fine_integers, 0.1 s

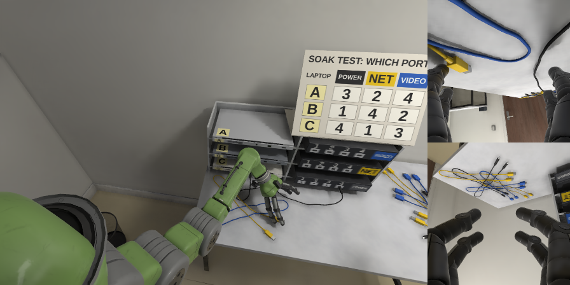R 499 -520 1110, 70 -26 -66, 34 94 0, 45, tips 18 -30 146, 18 31 146, -18 31 146, -18 -31 147. L 584 -63 841, -6 -71 -70, 97 -22 13, 126, tips 18 74 147, 18 -74 147, -18 -74 147, -18 74 147. Base. Head 25 41. Camera 111 33 1523, 68 32 -66, 42 -91 0
49893,-51985,110952,3945,22702,-1824,4478,1838,-3020,14640,1842,3057,14650,-1842,3063,14645,-1842,-3057,14677,58439,-6276,84050,19646,14878,-6936,12610,1829,7354,14704,1842,-7352,14660,-1842,-7430,14681,-1842,7398,14697,0,0,0,4332,7215

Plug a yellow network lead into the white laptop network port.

49867,-51979,110969,3950,22710,-1814,4467,1837,-2979,14673,1842,3042,14649,-1842,3077,14619,-1842,-3017,14721,57929,-5970,85546,19799,15007,-6814,12610,1873,7443,14735,1842,-7452,14661,-1842,-7427,14685,-1842,7394,14700,-10,9,0,4332,7215
